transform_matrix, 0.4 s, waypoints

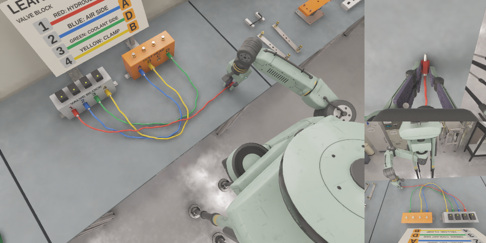R 518 -264 26, 0 0 -100, -100 3 0, 17. Base. Camera 313 264 902, 22 -26 -94, -63 -78 7
matrix: -0.026 -1.000 -0.002 0.518 -1.000 0.026 -0.003 -0.264 0.003 0.002 -1.000 0.026; gripper: 0.017
base: 0.000 0.000 0.000

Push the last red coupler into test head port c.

matrix: 0.290 -0.957 0.001 0.570 -0.957 -0.290 0.001 -0.219 0.000 -0.001 -1.000 0.085; gripper: 0.000
